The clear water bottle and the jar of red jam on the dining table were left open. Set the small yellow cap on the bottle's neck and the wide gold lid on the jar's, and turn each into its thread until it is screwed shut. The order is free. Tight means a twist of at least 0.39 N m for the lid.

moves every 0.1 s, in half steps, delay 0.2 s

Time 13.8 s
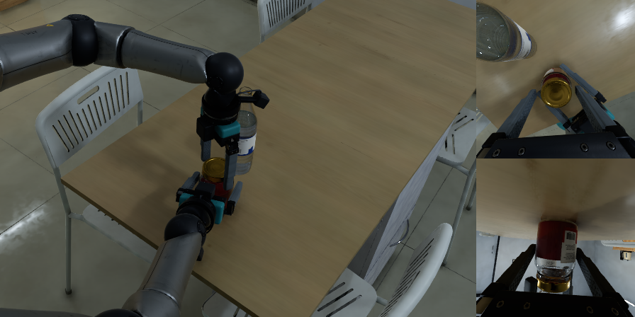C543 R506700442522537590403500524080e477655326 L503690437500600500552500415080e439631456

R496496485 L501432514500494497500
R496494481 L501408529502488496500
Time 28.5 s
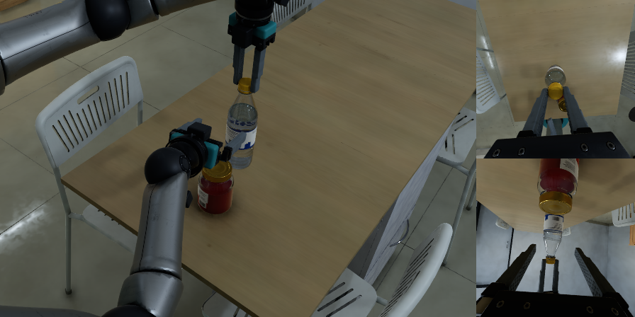C543 R506667444534537587407500536080e480651325 L515655466500600500582500443030e452613451

L481472467498472501500e481484512
L486492478498482501500e484492509
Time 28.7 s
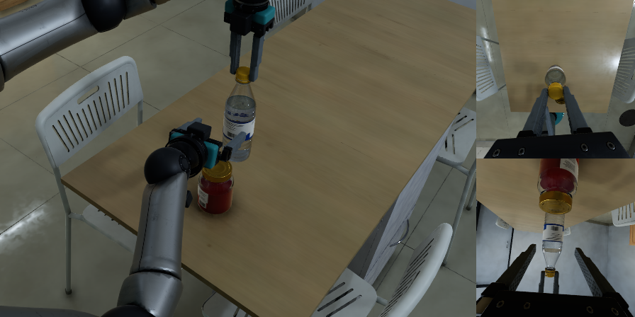C543 R505666444534537587407500536080e480651325 L513646461500600501590500456030e449608453

R500498500 L493494490500490500500e489492506
hold
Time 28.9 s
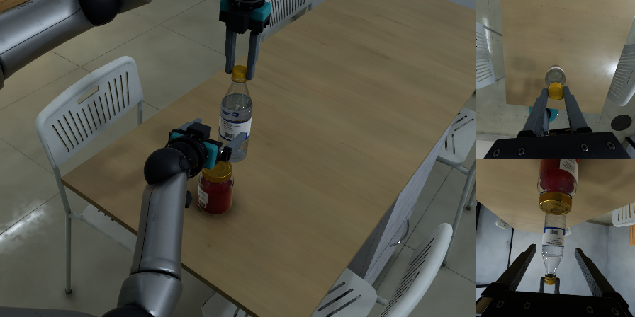C543 R505667444533537587407500536080e480651325 L511645459500600500593500463030e448608454

hold
L502498499
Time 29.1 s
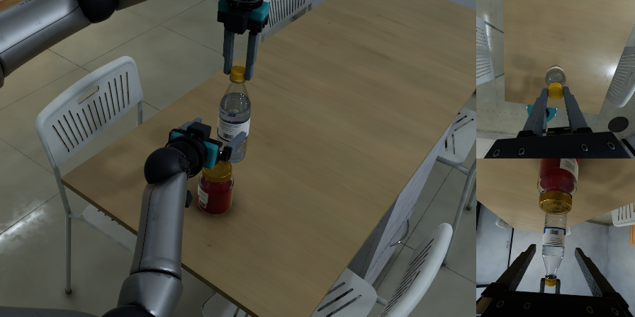C543 R505667444533537587407500536080e480651325 L511645458500600500593500464030e447607454

hold
hold
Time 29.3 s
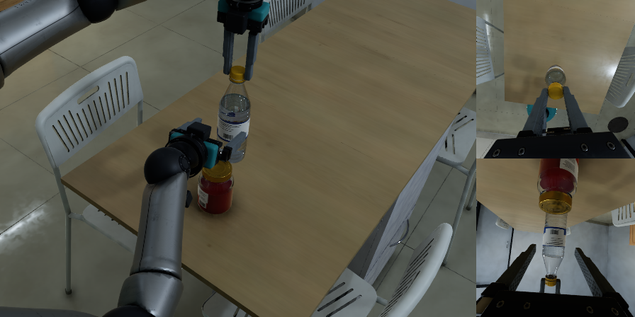C543 R505667444533537587407500536080e480651325 L511645458500600500593500464030e447607454

hold
R510510520
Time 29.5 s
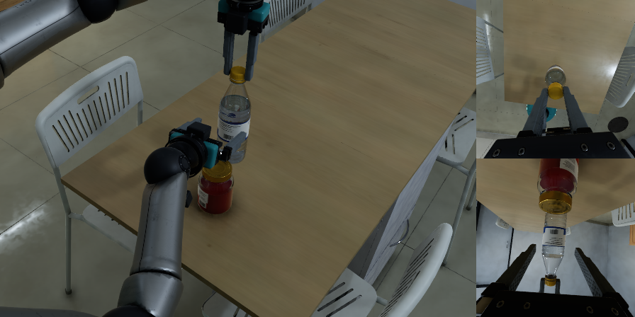C543 R505666444534537587407500536080e480651325 L511645458500600500593500464030e447607454

R521520542
R527522560
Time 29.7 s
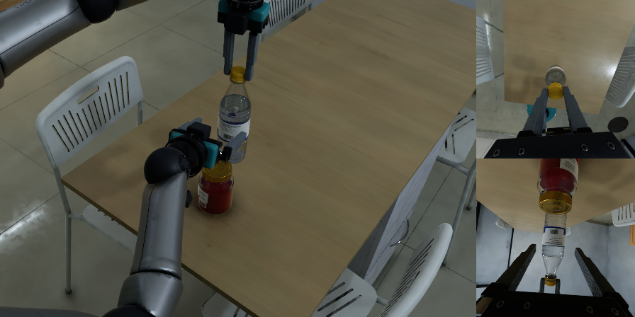C543 R506667445534537587407500536080e480651326 L511645458500600500593500464030e447607454

R530518567
R524510562
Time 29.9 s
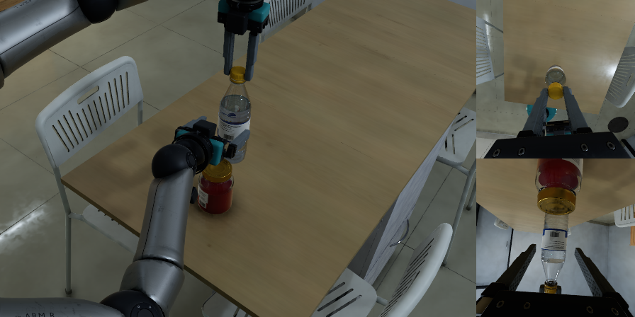C543 R509670452533537587407500536080e479648333 L511645458500600500593500464030e447607454

R516502545
R509498523
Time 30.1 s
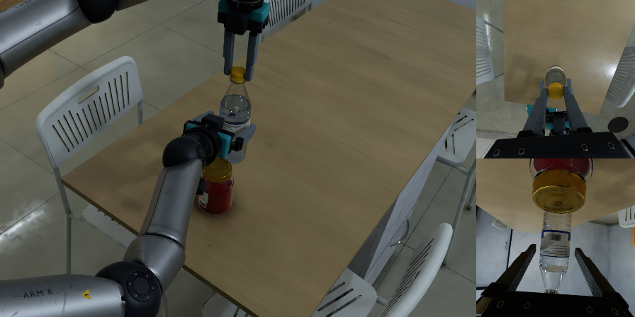C543 R512671459533537587407500536080e476644341 L511645458500600500593500464030e447607454

hold
R500500500
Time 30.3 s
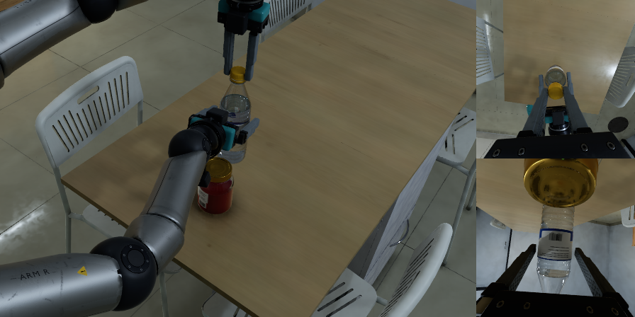C543 R513671462534537587407500536080e475642345 L511645458500600500593500464030e447607454

hold
R500500500498500501460
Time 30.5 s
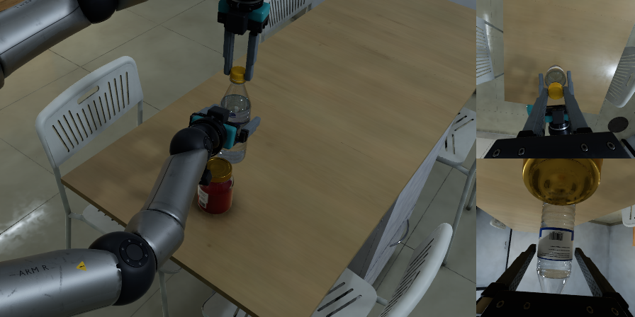C543 R513671462534537587407500536080e475642345 L511645458500600500593500464030e447607454

R500500500498500501460
R500500500500500500460
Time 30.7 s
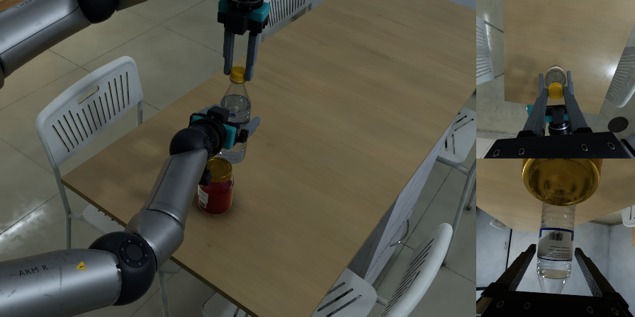C543 R513671462534537587407500536079e475642345 L511645458500600500593500464030e447607454

R500500500500500500460
R500500500500500500490
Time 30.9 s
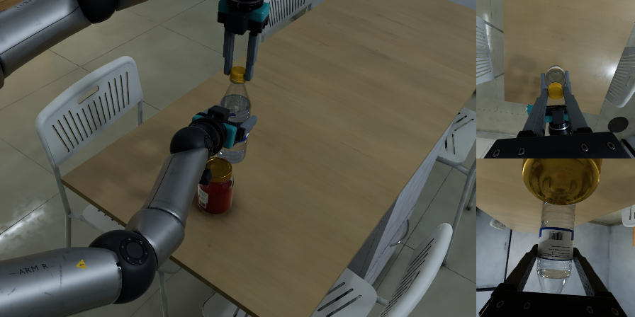C543 R514671462534538586407500536062e475641345 L511645458500600500593501464030e447607454

R500500500500500500490
R497500500500500500490 L500496500499504498500
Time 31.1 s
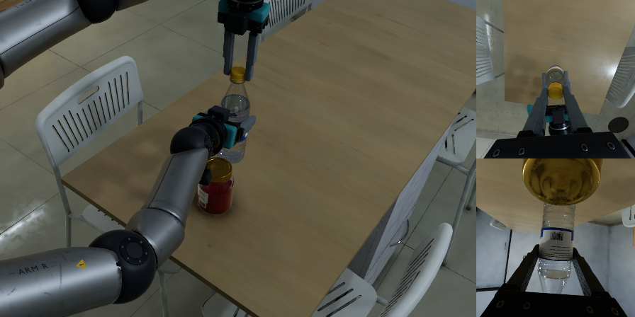C543 R514671462533538586407500536060e475641345 L511645458500600500593501464030e447607454

R497500500500500500490 L500496500499526498500
L500496500500552500500
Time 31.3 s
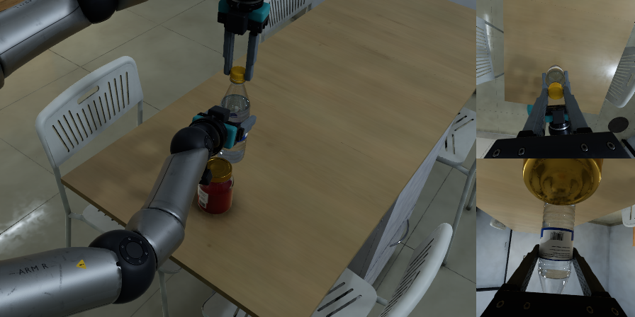C543 R514671462534538586407500536060e475641345 L511645458500600500593500464030e447607454

L500496500500562500500
L500496497500560500500
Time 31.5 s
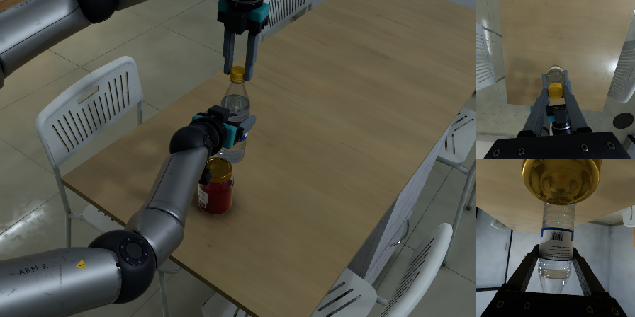C543 R514671462534538586407500537060e475641345 L511645458500600500588500453030e447607454

R497500500 L499496498499550498500
L499496498500542500500
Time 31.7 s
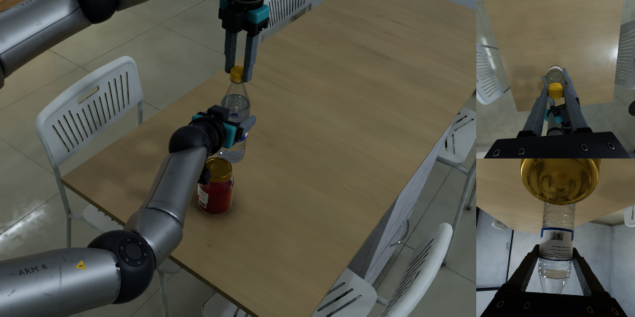C543 R514671462535538586408500538060e474642346 L511645458500600500573500432031e448607454

L499496498500526500500
R496500498500494500500
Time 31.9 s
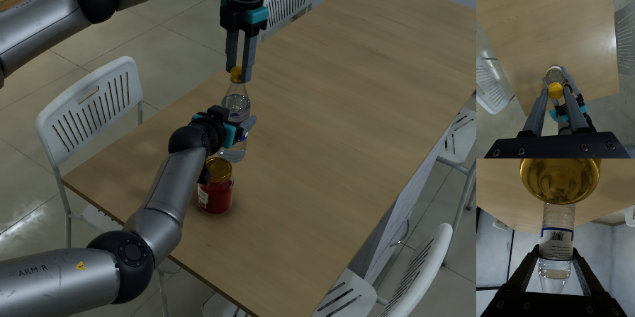C543 R514671462536537586408500538060e474642346 L511645458500600500565500424031e447607454

hold
hold
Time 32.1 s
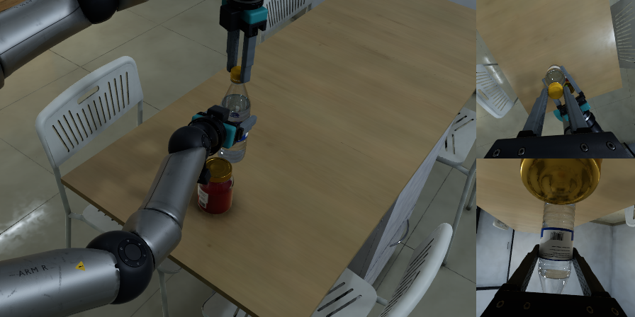C543 R514671462536537586408500538060e474642346 L511645458500600500561500421030e447607454

R494500499500494500520
hold
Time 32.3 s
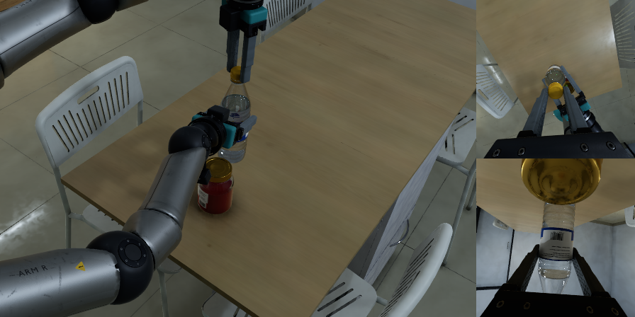C543 R514671462536537586408500538060e474642346 L511645458500600500561500421030e447607454

hold
R499500498
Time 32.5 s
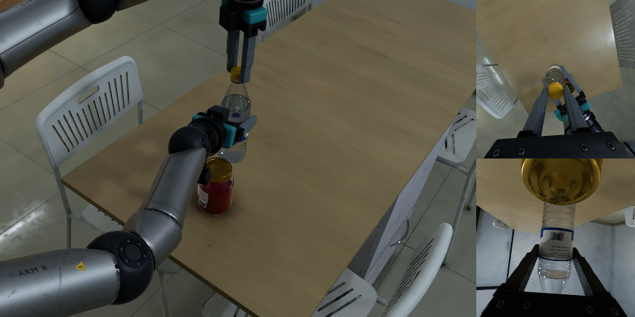C543 R513671462535537586407500537072e475642345 L511645458500600500559500419030e447607454

hold
hold
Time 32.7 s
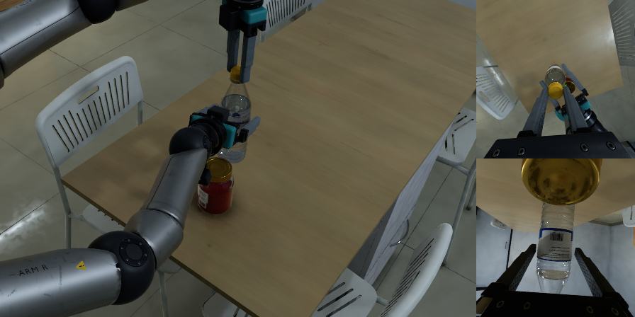C543 R513671462534537587407500536080e475641345 L511645458500600500559500419030e447607454

R496498491 L507502512
R488494474 L518510531
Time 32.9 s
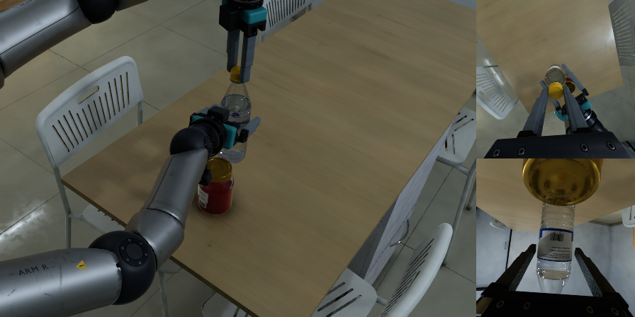C543 R513671462533537587407500536080e475641345 L511645458500600500559500419030e447607454

R483488458 L524528539502500499500
R482480446 L522552533
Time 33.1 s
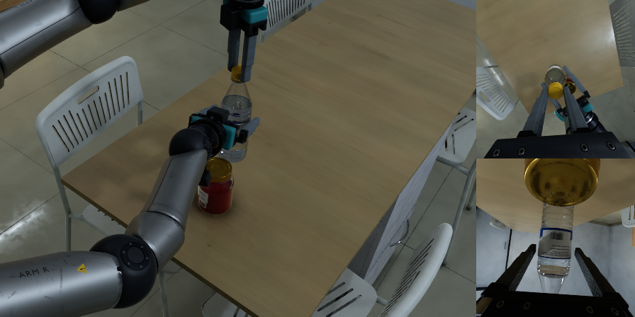C543 R513671460533537587407500536080e476642344 L512646460499600499559500419030e448607454

R478476444 L513564525
R479472445 L507556512
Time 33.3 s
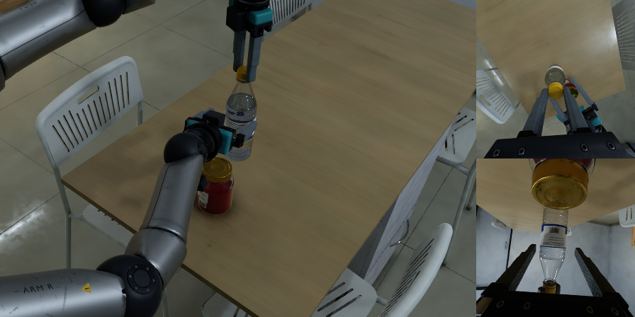C543 R510669453533537586407500536080e479646335 L515652465500600500559500419030e451609451

R481472452 L504538505
R484476462 L500520500
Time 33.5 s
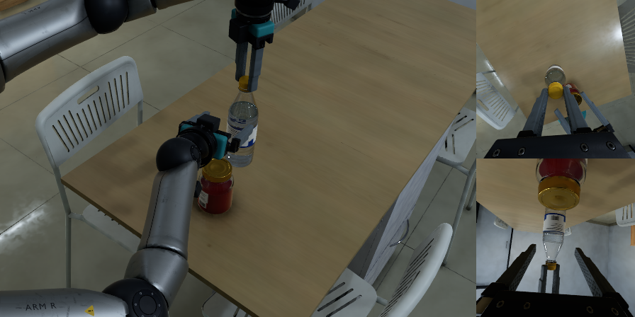C543 R509667449533537587407500536080e480647332 L516657466500600500559500419030e451610451

R489484476 L500506500
hold
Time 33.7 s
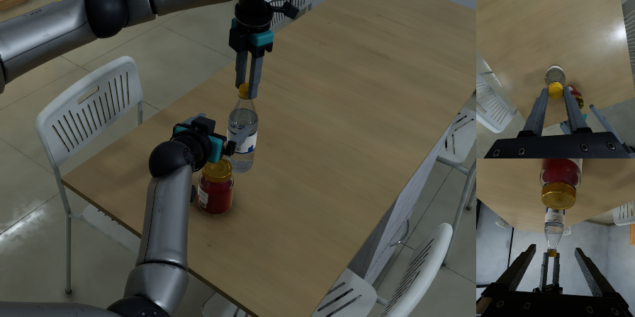C543 R507664444533537587407500536080e482648326 L516661467500600500559500419030e451612452

R499498498 L500500500
hold
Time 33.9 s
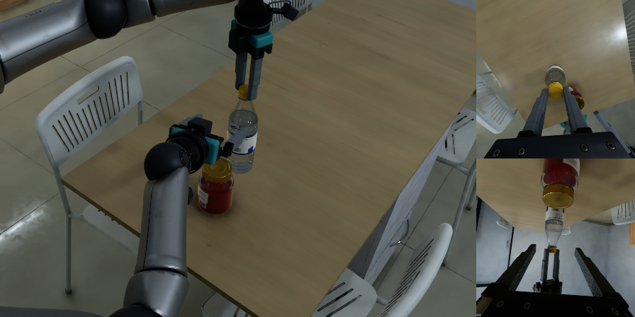C543 R506662442533537587407500536080e483648323 L516661467500600500559500419030e451613452

hold
L500502500500500500530
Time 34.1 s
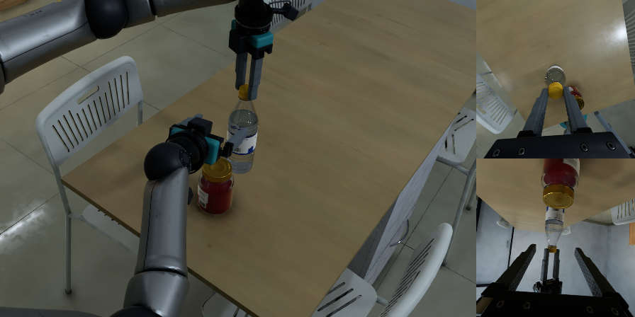C543 R506662442533537587407500536080e483648323 L516661467500600500559500419030e451613452

hold
hold
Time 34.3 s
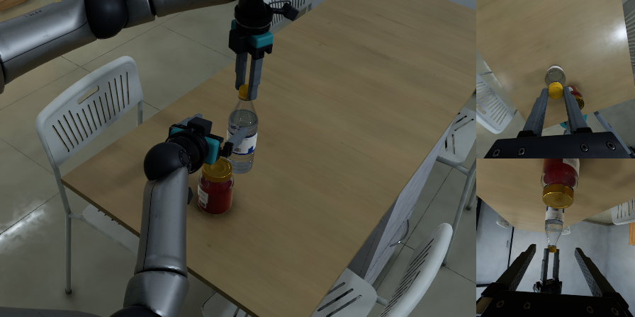C543 R506662442533537587407500536080e483648323 L516661467500600500559500419031e451613452

hold
hold
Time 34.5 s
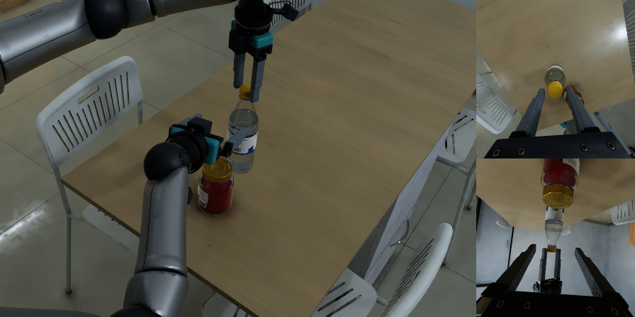C543 R506662442533537587407500536080e483648323 L516662467500600500559500419053e451613452

hold
L496486498
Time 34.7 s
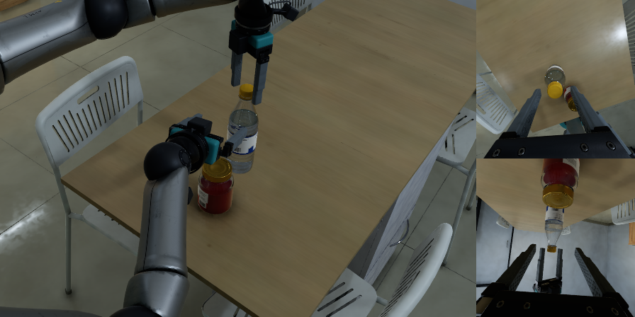C543 R506662442533537587407500536080e483648323 L516662467500600500559500419060e451613452

L492460496e492478503
L483434488
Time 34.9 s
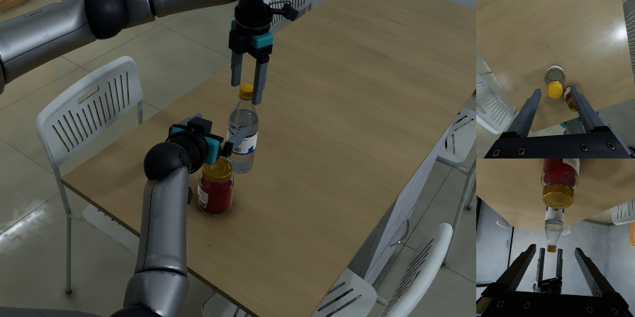C543 R506662442533537587407500536080e483648323 L516661467500600500559500419060e451613452

L468424477
L461430474
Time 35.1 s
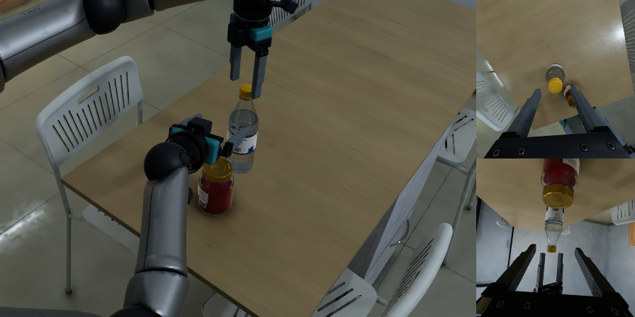C543 R506662442533537587407500536080e483648323 L514654465500600500559500419060e449609453

L463446477e472476516
L474468482e478480511
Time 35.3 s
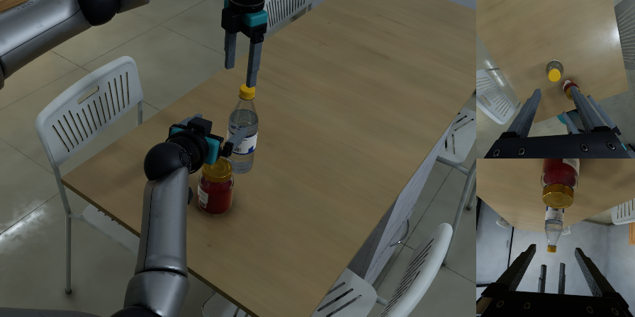C543 R506662442533537587407500536080e483648323 L511648463500600500559500419060e448608454

L487486492e489488506
hold
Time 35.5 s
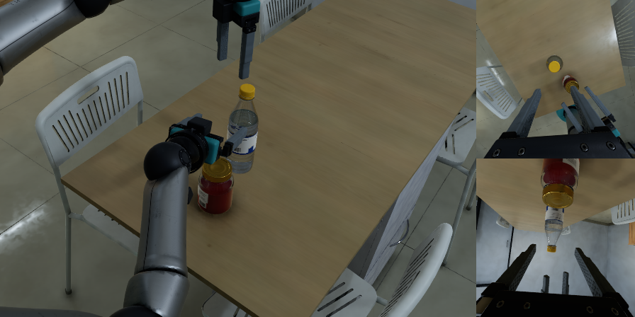C543 R506662442533537587407500536080e483648323 L507642460500600501559500419060e443605456

hold
hold
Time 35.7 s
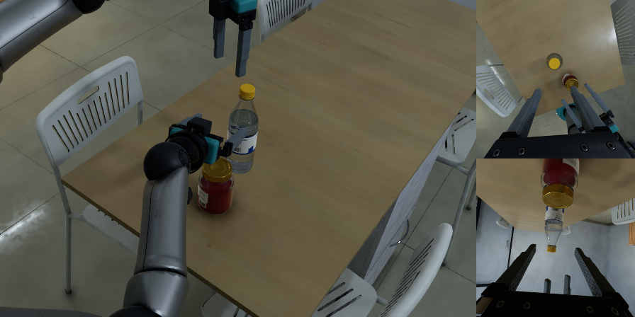C543 R506662442533537587407500536080e483648323 L506641460500600500559500419060e443604456

hold
hold
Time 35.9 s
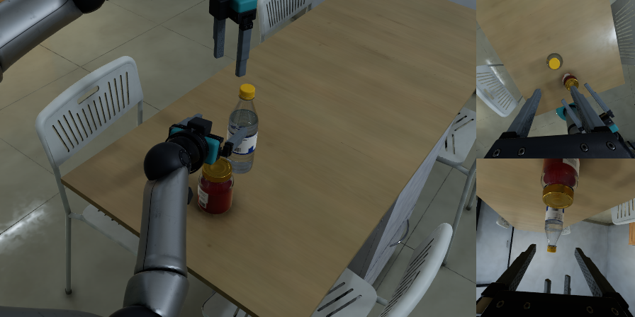C543 R506662442533537587407500536080e483648323 L506642460500600500559500419060e443604456

hold
hold
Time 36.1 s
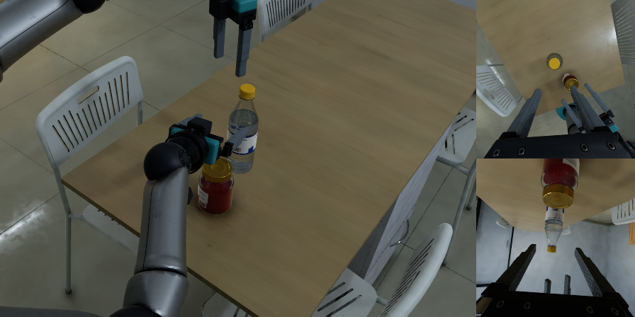C543 R506662442533537587407500536080e483648323 L506642460500600500559500419060e443604456

hold
hold
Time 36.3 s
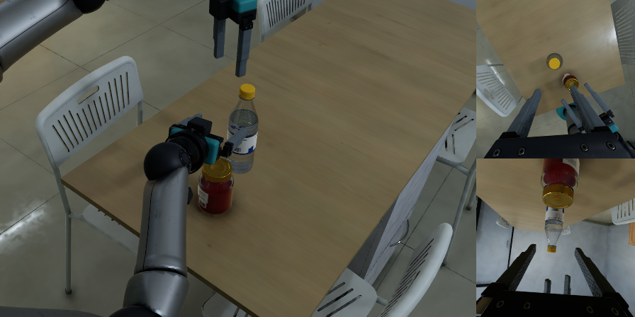C543 R506662442533537587407500536080e483648323 L506642460500600500559500419060e443604456

hold
hold
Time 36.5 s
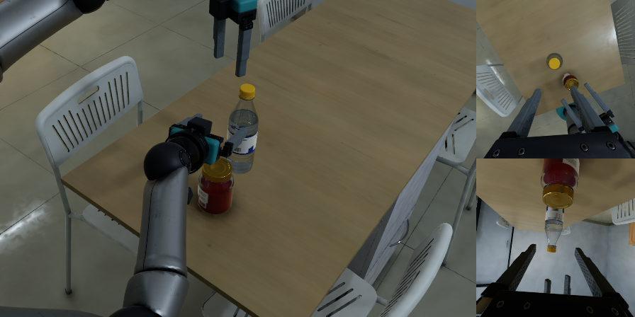C543 R506662442533537587407500536080e483648323 L506642460500600500559500419060e443604456

done
